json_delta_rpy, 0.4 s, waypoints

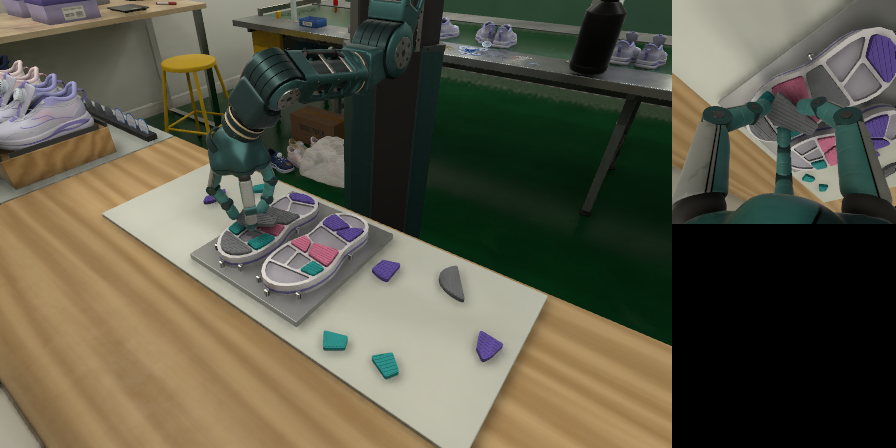R 325 -389 894, 1 -1 -100, 39 92 0, 36, tips 0 -26 152, 23 13 152, -23 13 152. Base. Camera 934 -347 1300, -79 15 -59, 19 98 -1

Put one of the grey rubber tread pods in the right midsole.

{"arm": {"position": {"x": 44.1, "y": 98.9, "z": -2.2}, "rotation": {"roll": 0.5, "pitch": 0.4, "yaw": -22.3}, "grip": 0.15, "thumb": {"thumb_x": 0.0, "thumb_y": 5.0, "thumb_z": -2.2}, "index": {"index_x": -7.8, "index_y": -3.9, "index_z": -3.1}, "middle": {"middle_x": 6.9, "middle_y": -3.9, "middle_z": -2.5}}}
